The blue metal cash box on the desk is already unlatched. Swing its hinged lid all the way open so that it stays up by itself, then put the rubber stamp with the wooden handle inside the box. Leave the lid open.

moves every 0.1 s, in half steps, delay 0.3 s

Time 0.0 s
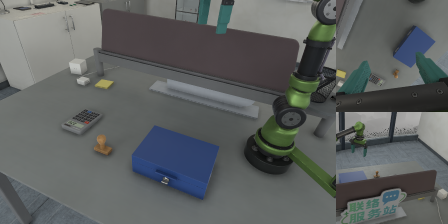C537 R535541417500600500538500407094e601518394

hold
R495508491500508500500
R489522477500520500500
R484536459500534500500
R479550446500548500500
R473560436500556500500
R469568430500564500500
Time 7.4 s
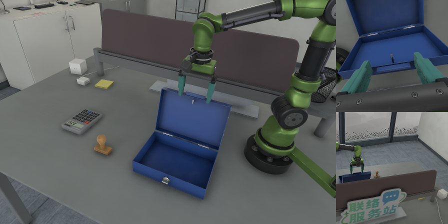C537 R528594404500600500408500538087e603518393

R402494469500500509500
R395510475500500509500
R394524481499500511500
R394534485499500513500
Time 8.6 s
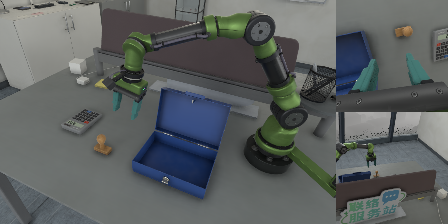C537 R469608391480598499410482539058e559533393

R455548497501500507500
R470534497499500506500
R487516500
R496504500
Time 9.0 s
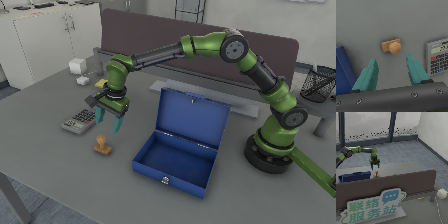C537 R455622390475597500411477539058e546545392

hold
hold
R493520501
R487540500
R484554501
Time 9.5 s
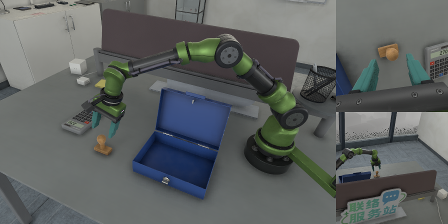C537 R452625390472596499411475539058e543549392

R483556499
R487546500
R491530500
R496514500
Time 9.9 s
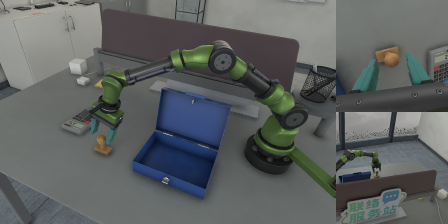C537 R449634390473596499411475539058e540553392

hold
hold
R500500500500500500460
R500500500500500500460
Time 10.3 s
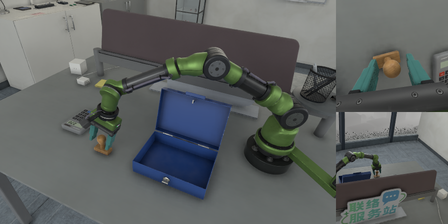C537 R448640390472596499411475539058e537558391

R500500500500500500460
hold
R500500500500500500460
R500500500500500500460
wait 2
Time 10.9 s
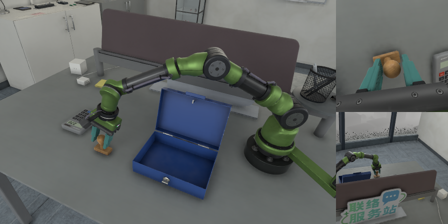C537 R448640390472596499411475539034e537558391

R500498500
R500486500
R502470501
R510452498
R520440494
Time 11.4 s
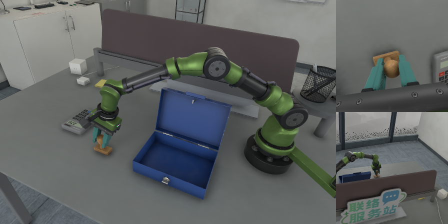C537 R448639390473596499411475539029e537558391

R530442492
R537458493
R525478494
hold
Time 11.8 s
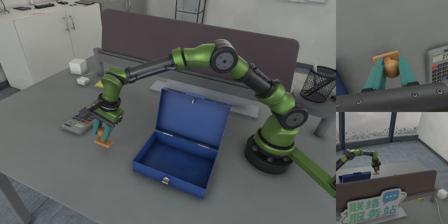C537 R451628389472596499412474539029e540552391

hold
R500500500
R504498500
R523496493e517480506
R545492488
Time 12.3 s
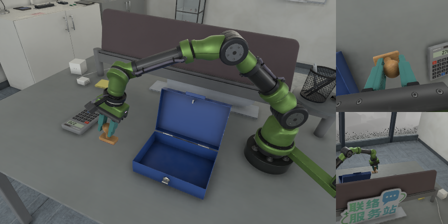C537 R455624388472596499411475539029e545546390

R569490484
R587488479
R598490475
R603492473
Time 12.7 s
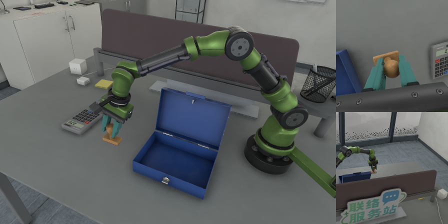C537 R460623386472596499412475539029e549542391

R606496472
R606502472
R605512474
R598526475
